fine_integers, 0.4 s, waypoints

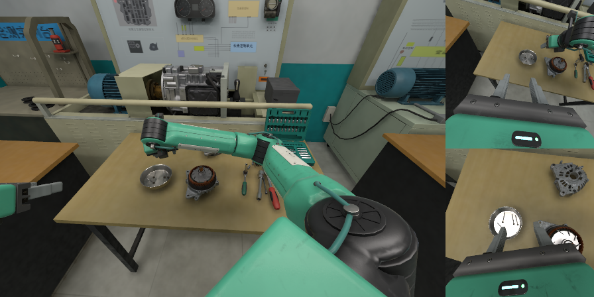R 684 -243 203, 51 -23 -83, -39 -92 2, 60. L 550 73 363, 59 -50 -64, -65 -76 0, 44. Camera 120 -57 653, 59 -53 -62, -67 -75 0
68398,-24269,20334,28228,-5739,8652,5972,55039,7316,36269,24472,-8993,11542,4442

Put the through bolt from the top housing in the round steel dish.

57635,-33729,23147,26961,-6586,10114,5972,55031,7275,36293,24480,-9002,11544,4442
